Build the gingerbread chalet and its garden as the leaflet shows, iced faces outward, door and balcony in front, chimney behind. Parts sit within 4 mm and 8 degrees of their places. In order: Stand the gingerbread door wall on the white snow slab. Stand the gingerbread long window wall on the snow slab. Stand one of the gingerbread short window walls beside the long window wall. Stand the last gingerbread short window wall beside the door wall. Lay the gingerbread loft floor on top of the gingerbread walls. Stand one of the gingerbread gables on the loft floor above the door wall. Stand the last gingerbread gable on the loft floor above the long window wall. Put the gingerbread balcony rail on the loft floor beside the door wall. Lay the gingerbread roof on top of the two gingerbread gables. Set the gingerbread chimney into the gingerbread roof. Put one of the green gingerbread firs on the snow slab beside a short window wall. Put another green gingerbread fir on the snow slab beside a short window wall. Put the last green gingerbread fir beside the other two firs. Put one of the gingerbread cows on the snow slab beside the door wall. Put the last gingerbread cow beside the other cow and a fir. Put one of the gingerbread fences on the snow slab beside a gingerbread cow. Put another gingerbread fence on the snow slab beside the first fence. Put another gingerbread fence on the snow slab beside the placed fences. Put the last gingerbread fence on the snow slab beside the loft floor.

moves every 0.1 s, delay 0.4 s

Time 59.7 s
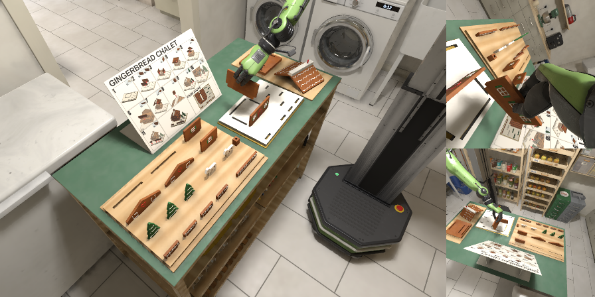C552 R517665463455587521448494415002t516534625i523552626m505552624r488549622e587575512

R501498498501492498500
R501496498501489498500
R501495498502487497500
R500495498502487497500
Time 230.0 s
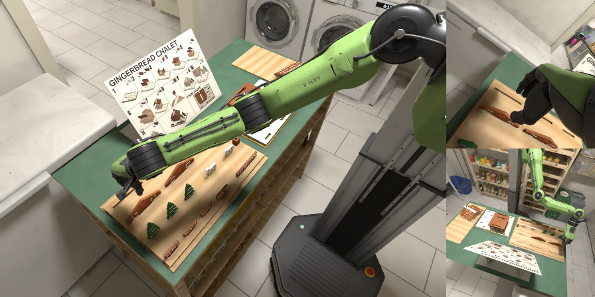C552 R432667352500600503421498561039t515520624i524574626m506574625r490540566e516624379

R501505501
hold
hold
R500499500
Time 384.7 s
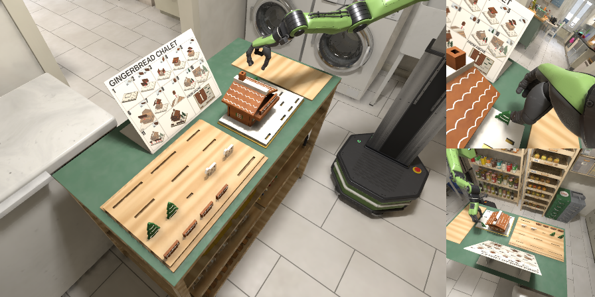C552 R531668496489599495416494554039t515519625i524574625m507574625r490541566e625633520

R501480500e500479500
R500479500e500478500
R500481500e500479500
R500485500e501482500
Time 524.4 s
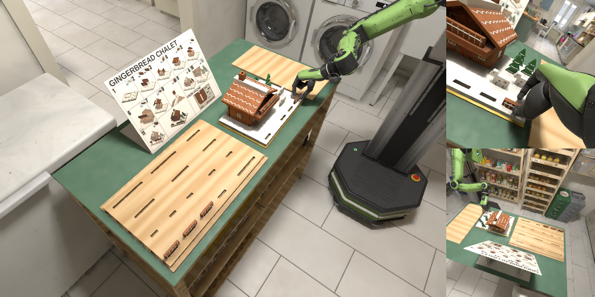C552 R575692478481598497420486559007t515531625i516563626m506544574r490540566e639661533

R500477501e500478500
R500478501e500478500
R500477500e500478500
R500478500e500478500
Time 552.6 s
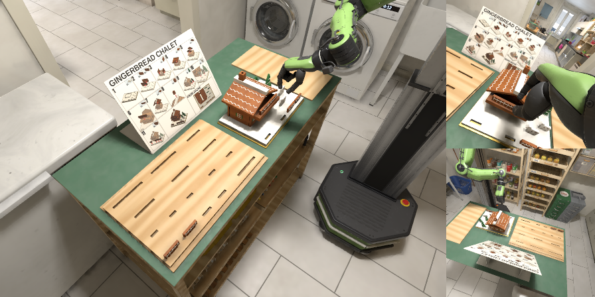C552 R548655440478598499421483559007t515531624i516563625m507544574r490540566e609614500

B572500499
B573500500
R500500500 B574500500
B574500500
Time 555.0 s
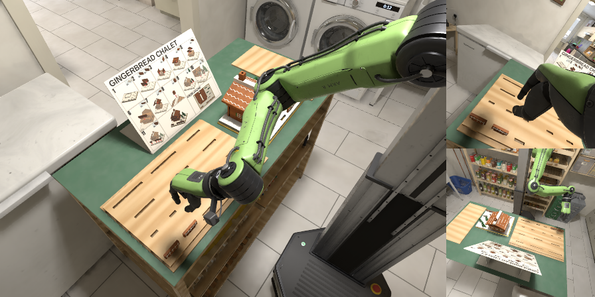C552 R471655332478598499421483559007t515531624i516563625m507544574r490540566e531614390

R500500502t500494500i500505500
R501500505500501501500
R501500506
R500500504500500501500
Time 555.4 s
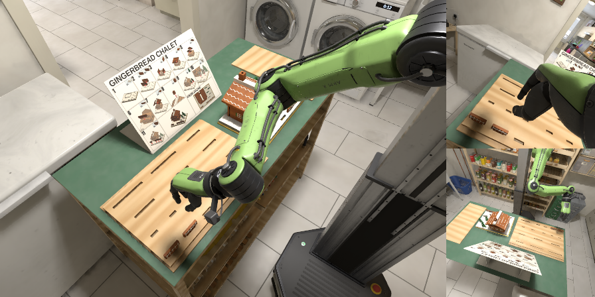C552 R471655333478598499421483559007t515531624i516563625m507544574r490540566e531614390

R500499502500500501500
R500499501
hold
hold
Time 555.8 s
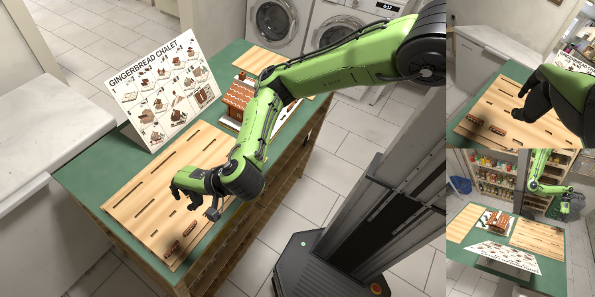C552 R472655334477597499422482560015t515526624i516567625m507544574r490540566e531613391

R501502500
R500506500e500506500
R500512500e500513500
R500518500e500519500
R500523499e501522500
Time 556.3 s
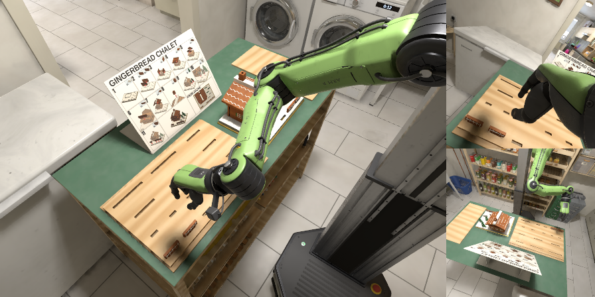C552 R472655335476597499422481560015t515526624i516567625m507544574r490540566e531612392

R500528499e502524500
R501527499e502524500
R501525500e501523500
R501522499e500522500
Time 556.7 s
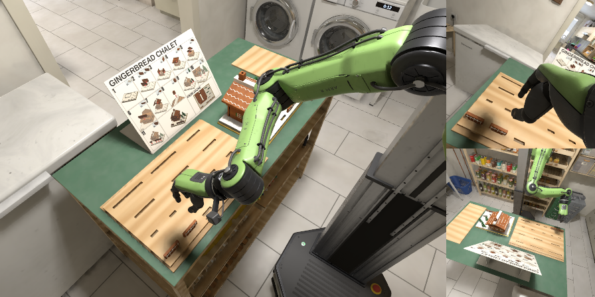C552 R472661335476597499422481560015t515526624i516567625m507544574r490540566e531617392

R500523499e500522500
R500522499e500522500
R500523500e500523500
R501523499e500523500
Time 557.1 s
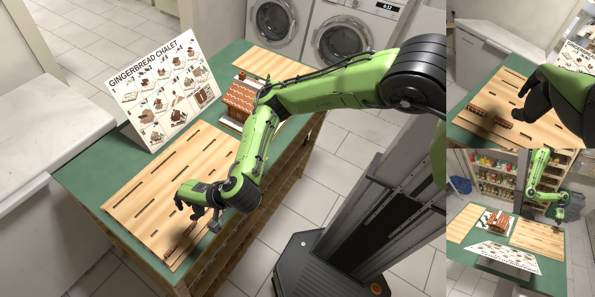C552 R472672335477597499422482560015t515526624i516567625m507544574r490540566e531627392

R501524499e501523500
R500523499e500523500
R500522500e500522500
R500520500e499521500
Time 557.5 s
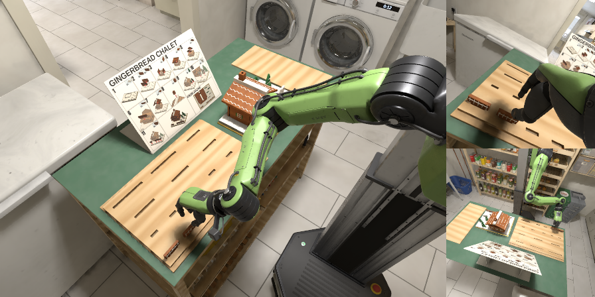C552 R471682335477597499422482560015t515526624i516567625m507544574r490540566e531637392

R501515499e498519500
R500508499e499512500
hold
hold
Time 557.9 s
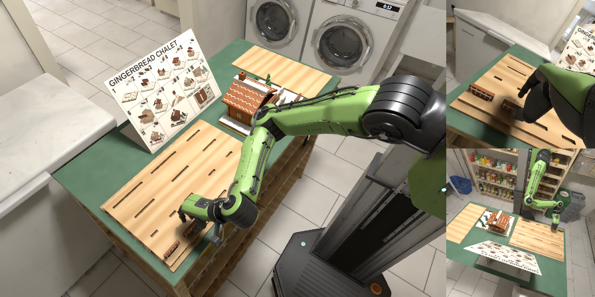C552 R472692335476597499422482560015t515526624i516567625m507544574r490540566e531647392

hold
hold
Rt500502500i500497500
R501501500t500504500i500495500
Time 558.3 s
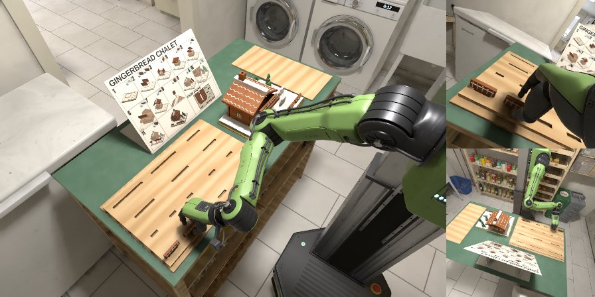C552 R471695335476597499422481560015t515526624i516567625m507544574r490540566e531653392

hold
Rt500503500i500495500
Rt500503500i500495500
Ri500495500
Rt500503500i501494500
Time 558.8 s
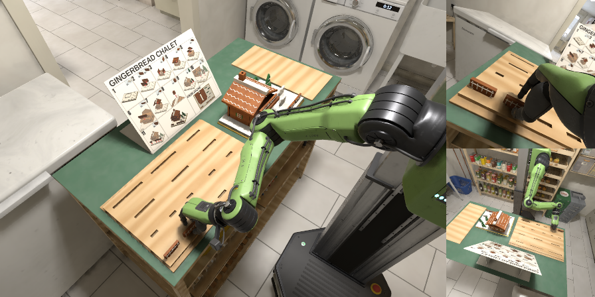C552 R472695335476597499422481560011t515528624i516564626m507544574r490540566e531653392

Rt500503500i501494500
Rt500503500i501494500
Rt499504500i500495499
Rt499500500i500497499
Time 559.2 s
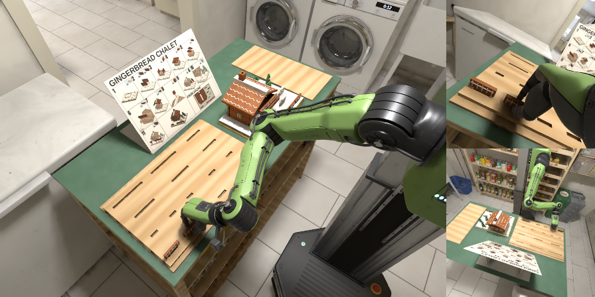C552 R472695335476597499422481560005t516531624i516558626m507544574r490540566e531653392

Rt500504499i501494498r500500499
Rt501509497i502490496m500500497r500500497
Rt501510497i502490496
Rt501511497i502490496m500500497r500500497
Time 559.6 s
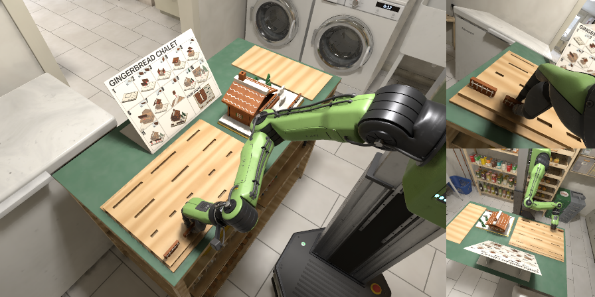C552 R472695335476597499422481560000t515533624i516553626m507544574r490540566e531653392

Rt501510497m500500497r500500497
Rm500500497
Rm500500497r500500497
R500497500
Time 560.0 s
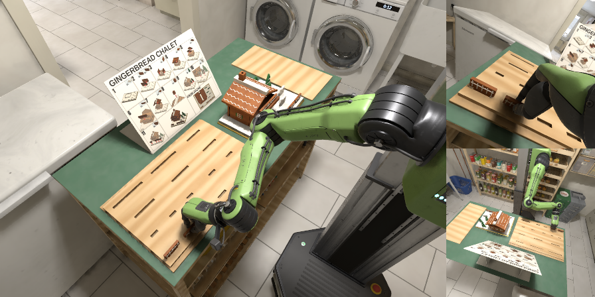C552 R472695335476597499422481560000t515534624i517552625m507544571r490540563e531653392

R500491500m500500497r500501497e500492500
R500484500e500484500
R500479500e500479500
R500475500m500501497r500501499e499477500
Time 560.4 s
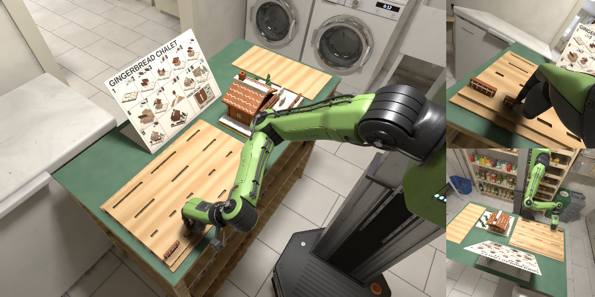C552 R472695335476597499422481560000t516534624i517552625m507544568r490540560e531653392

R500472500e498476500
R500473501e498476501
R500476501i501490497r500501499e500477501
R500477500e500477500
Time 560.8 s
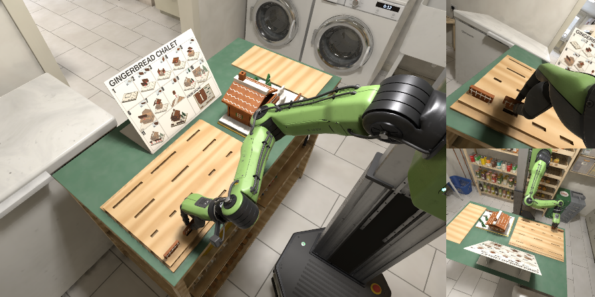C552 R472688335476597499422481560000t515535624i517552625m507544565r490541557e531647392

R500477500e500478500
R500476500e500477500
R500476501e500477500
R500477501e500477501
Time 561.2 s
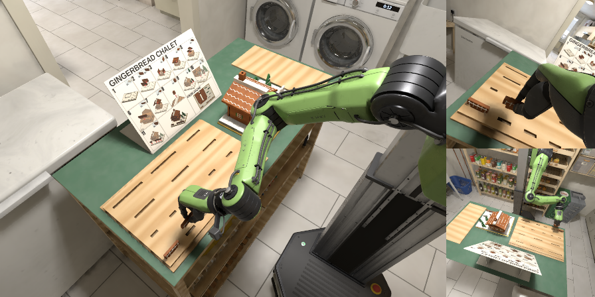C552 R472677335475597500422480560000t515535624i517553626m507545563r490542556e530636392

R500477501e500477500
R500477500e500478500
R500478500t503510497e500478500
R500482500e502479500
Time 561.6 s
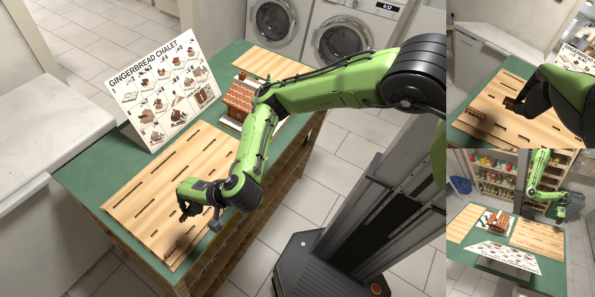C552 R472667335475597500422480560000t515535624i517553626m507545563r490543556e530626392

R500488501e502485501
hold
R500499500
hold
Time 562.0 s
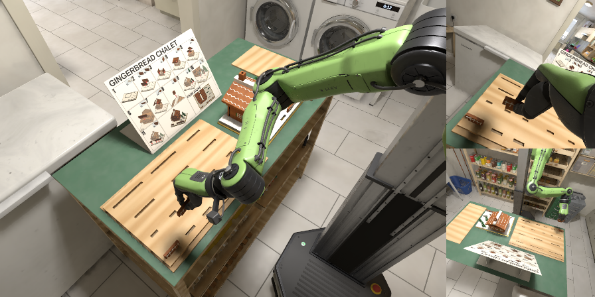C552 R472657335476597500422481560000t515535624i517553626m507545563r490543556e530617392

hold
hold
hold
B497500500
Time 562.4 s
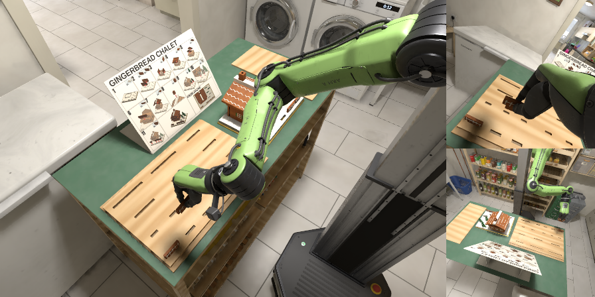C552 R472655335476597499422481560000t516535624i517553626m507545563r490543556e531613392

B491500500
B483500500
B475500500
B468500500
B461500500
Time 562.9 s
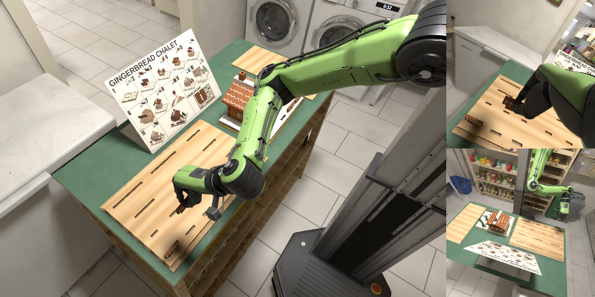C552 R472655335476597499422481560000t516535624i517553626m507545563r490543556e531613393

B455500500
B449500501
B444500501
B439500500
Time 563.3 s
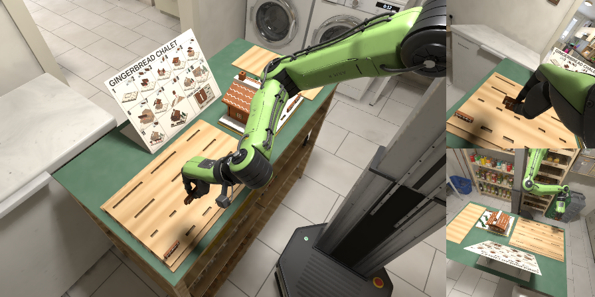C552 R477655343476597500422481560000t516535624i517553626m507545563r490543556e537613401

B436500500
B433500501
B430500501
B427500500
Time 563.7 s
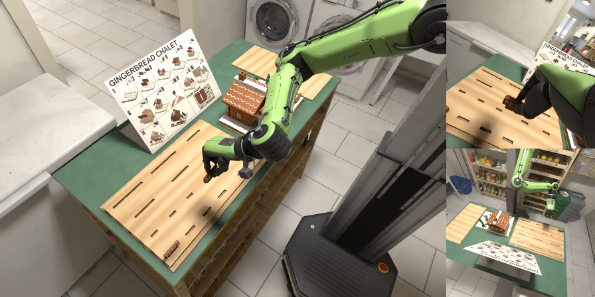C552 R490655360476597500422481560000t516535624i517553626m507545563r490543556e549613418

B427500500
B427500501
B428500501
B429500501
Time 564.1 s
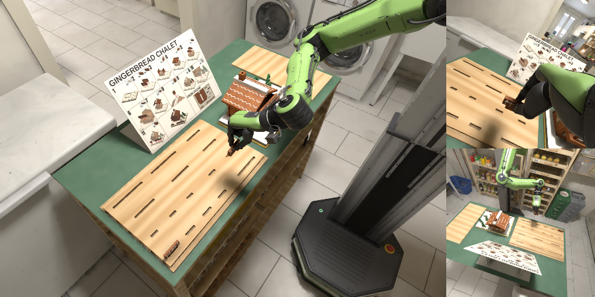C552 R506655384476597499422481560000t516535624i517553626m507545563r490543556e566613441

B432500500
B435500500
B438500500
B443500501
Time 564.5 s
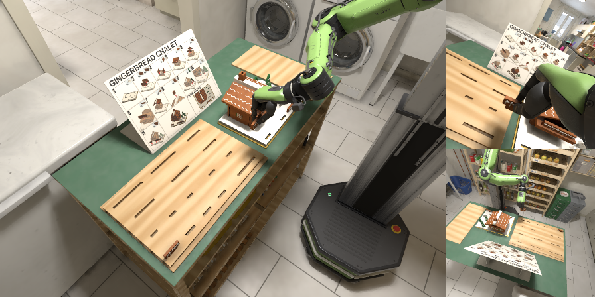C552 R525655409476597499422481560000t516535624i517553626m507545563r490543556e583613467

B448500501
B454500500
B460500500
B467500500
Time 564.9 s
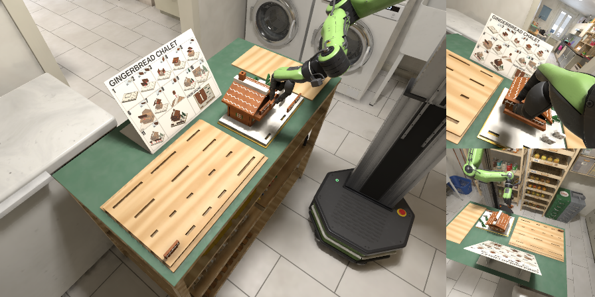C552 R541655432476597499422481560000t516535624i517553626m507545563r490543556e600613490

B473500500
B481500500
B489500500
hold
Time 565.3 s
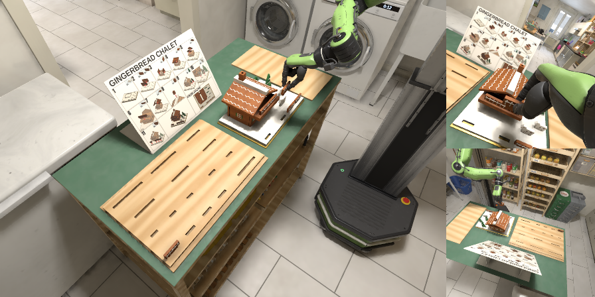C552 R553655449476597499422481560000t516535624i517553626m507545563r490543556e611613506

hold
hold
hold
hold
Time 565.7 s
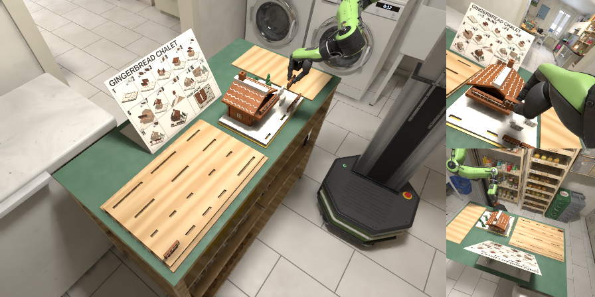C552 R558655456476597499422481559000t516535624i517553626m507545563r490543556e616613514

hold
hold
R500500499
hold
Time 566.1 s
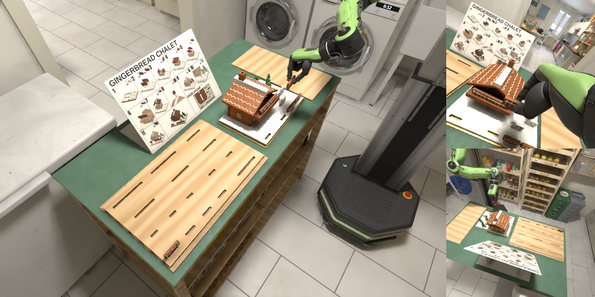C552 R557655456476597499422481559000t516535624i517553626m507545563r490543556e616613514

hold
R500500499
R500500498
R499500496499501499500
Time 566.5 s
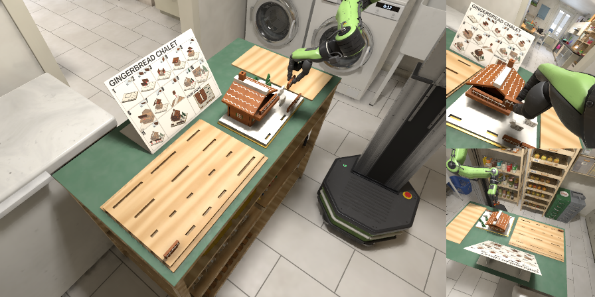C552 R557655456476597499422481559000t516535624i517553626m507545563r490543556e616613514

R498500495
R499500495
R500500497
hold
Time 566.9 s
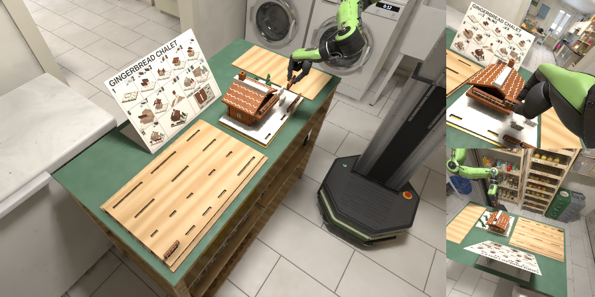C552 R557655455476597499422482559000t516535624i517553626m507545563r490543556e616613513

R500499499500500500500
hold
hold
R500501500
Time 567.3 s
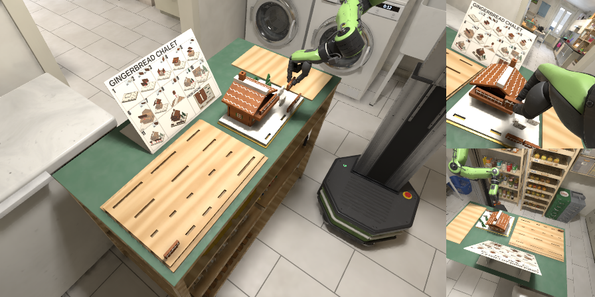C552 R557655454477597498422483560000t516535624i517553626m507545563r490543556e617615511

R500504500e500504500
R501509500e500510500
R501516500e500516500
R500522500e501521500
